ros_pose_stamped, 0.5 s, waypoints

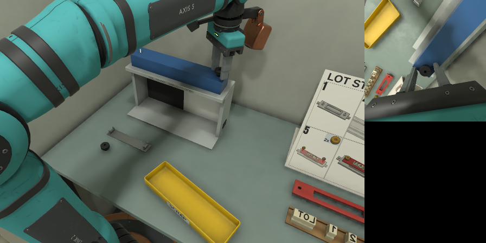R 487 -160 250, -1 0 -100, 74 67 -1, 42. Camera -112 -262 627, 68 24 -69, 34 -94 2
pose: {position: {x: 0.4868, y: -0.1601, z: 0.2503}, orientation: {x: -0.407, y: -0.913, z: 0.002, w: 0.006}}
gripper: {position: 0.0419}

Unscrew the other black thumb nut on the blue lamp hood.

pose: {position: {x: 0.4869, y: -0.1598, z: 0.2506}, orientation: {x: -0.406, y: -0.914, z: 0.002, w: 0.006}}
gripper: {position: 0.0377}
